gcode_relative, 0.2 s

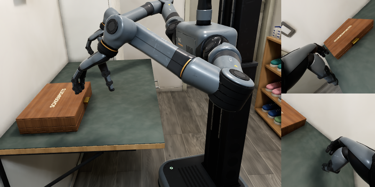R 509 -374 953, 0 0 -100, 98 -20 0, 41, tips 16 18 123, 26 75 124, 6 75 125, -15 76 121. L 537 222 985, -1 0 -100, -94 34 1, 90, tips 17 7 124, 28 -100 125, 6 -100 125, -17 -100 121. Base. Camera 535 991 1296, -18 -89 -41, -98 21 -4

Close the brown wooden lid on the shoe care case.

M2
